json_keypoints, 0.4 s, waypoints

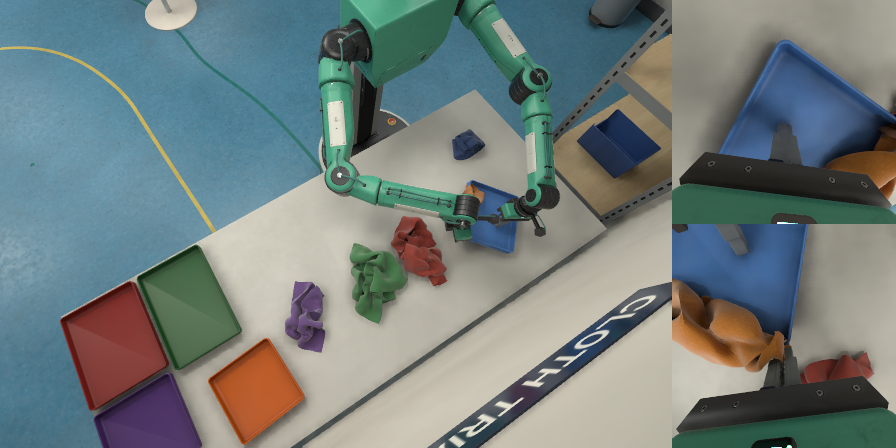R 712 -174 851, 8 15 -99, 88 -47 1, 3. L 759 -8 811, -9 -23 -97, -41 -88 25, 0. Base. Camera 846 -720 2015, -31 17 -94, 53 85 -1
{"right": {"points": [701.5, -191.9, 969.4, 701.6, -169.0, 851.0, 721.8, -179.8, 851.2]}, "left": {"points": [769.4, 19.9, 927.3, 754.7, -16.4, 813.5, 763.0, 1.1, 808.6]}, "base": [0.0, 0.0, 0.000]}

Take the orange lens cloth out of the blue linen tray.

{"right": {"points": [700.3, -193.4, 940.9, 701.5, -170.4, 822.7, 719.2, -179.8, 822.7]}, "left": {"points": [767.5, 20.8, 911.4, 753.0, -14.3, 797.1, 761.3, 3.3, 792.4]}, "base": [0.0, -0.1, 0.000]}
